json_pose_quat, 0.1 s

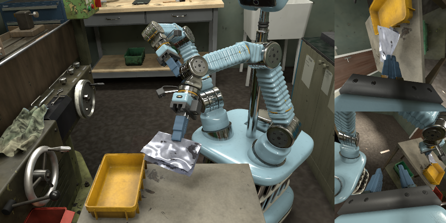R 343 -109 948, 10 83 -55, 83 24 51, 46. L 597 138 897, 68 36 -64, -64 -14 -76, 2. Camera 1044 634 1372, -55 -66 -50, -75 66 -5
{"right": {"position": [0.343, -0.109, 0.948], "rotation": [0.181, -0.436, -0.765, -0.437], "gripper": 0.046}, "left": {"position": [0.597, 0.138, 0.897], "rotation": [0.382, -0.731, 0.534, -0.186], "gripper": 0.002}}

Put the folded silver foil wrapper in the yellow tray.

{"left": {"position": [0.624, 0.134, 0.899], "rotation": [0.357, -0.682, 0.599, -0.219], "gripper": 0.000}}
